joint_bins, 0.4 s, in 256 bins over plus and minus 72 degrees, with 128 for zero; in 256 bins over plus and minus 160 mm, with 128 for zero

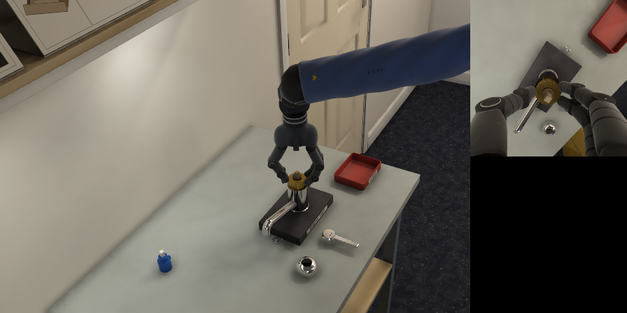R joints 140 9 -148 87 -45 51 -77, 861 -106 1000, 0 0 -100, -48 -88 0, 39, tips 0 -34 177, 15 27 178, -15 27 178. Torso joints 479. Camera -96 406 1896, 75 -27 -60, -41 -91 -10

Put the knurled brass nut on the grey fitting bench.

128 128 128 128 128 128 57 39 128 128 128 128 128 128 128 128 128 128
